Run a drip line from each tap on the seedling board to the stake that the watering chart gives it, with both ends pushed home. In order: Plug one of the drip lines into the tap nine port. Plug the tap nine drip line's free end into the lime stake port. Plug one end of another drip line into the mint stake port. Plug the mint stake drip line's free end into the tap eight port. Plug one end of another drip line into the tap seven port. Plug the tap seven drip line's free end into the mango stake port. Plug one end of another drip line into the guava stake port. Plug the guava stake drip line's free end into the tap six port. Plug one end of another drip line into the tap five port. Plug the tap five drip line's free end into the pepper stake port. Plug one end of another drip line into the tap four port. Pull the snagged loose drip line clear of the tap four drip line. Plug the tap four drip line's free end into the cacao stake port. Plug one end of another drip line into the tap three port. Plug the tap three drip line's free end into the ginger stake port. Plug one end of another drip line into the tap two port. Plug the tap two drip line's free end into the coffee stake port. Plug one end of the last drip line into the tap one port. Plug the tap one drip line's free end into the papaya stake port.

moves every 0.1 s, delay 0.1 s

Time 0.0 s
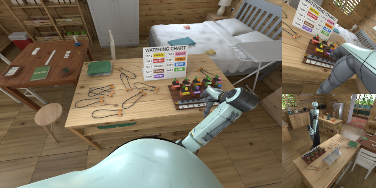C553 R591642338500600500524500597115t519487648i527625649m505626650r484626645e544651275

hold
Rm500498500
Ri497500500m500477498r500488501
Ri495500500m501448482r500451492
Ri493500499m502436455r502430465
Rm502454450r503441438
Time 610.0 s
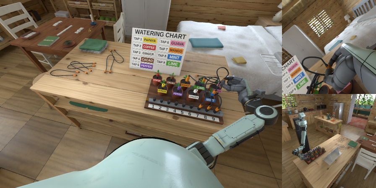C553 R619623368436525573575498567001t523541629i524568631m508554575r486552566e560643271

hold
hold
hold
hold
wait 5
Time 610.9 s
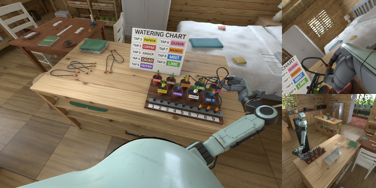C553 R619623368436525573575498567001t523541629i524568631m508554575r486552566e560643271

hold
hold
hold
hold
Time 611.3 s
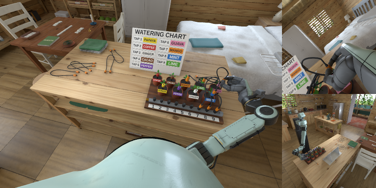C553 R619623368436525573575498567001t523541629i524568631m508554575r486552566e560643271

hold
hold
hold
hold
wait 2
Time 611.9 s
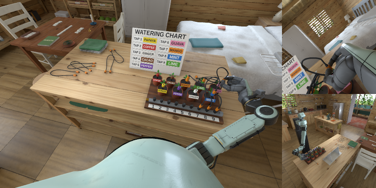C553 R619623368436525573575498567001t523541629i524568631m508554575r486552566e560643271

hold
hold
hold
hold
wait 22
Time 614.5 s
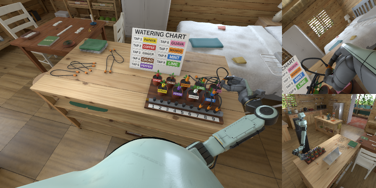C553 R619623368436525573575498567001t523541629i524568631m508554575r486552566e560643271

hold
hold
hold
hold
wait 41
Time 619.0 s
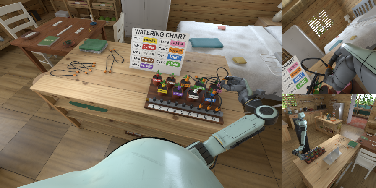C553 R619623368436525573575498567001t522541629i524568631m508554575r486552566e560643271

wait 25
R499500500
R498501500501500500500
R498502500
R498502500501500499500
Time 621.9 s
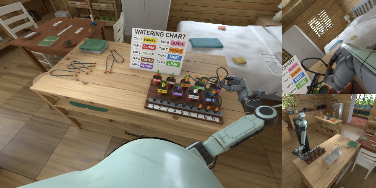C553 R619623368436525573575498567001t522541629i524568631m508554575r486552566e560643271

R498502500
R498503500501500499500
R499504500
R499503500
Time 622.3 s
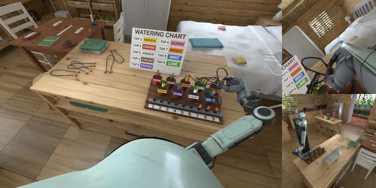C553 R618624368436525573575496566001t522541629i524568631m508554575r486552566e559644270

R499502500
hold
R500501500
hold
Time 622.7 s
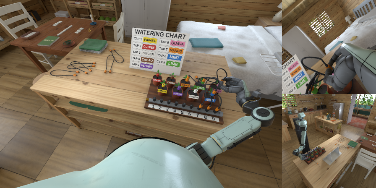C553 R618625368436524573575496566001t522541629i524568631m508554575r486552566e558644270

hold
hold
R500495500
R500490501
R500484501
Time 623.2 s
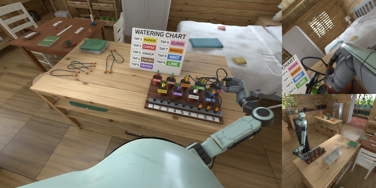C553 R618624368436524573575496566001t522541629i524568631m508554575r486552566e559644270

R501479502499501499500
R504473504
R506470506498502499500
R507469508497503499500t501511495r500500501
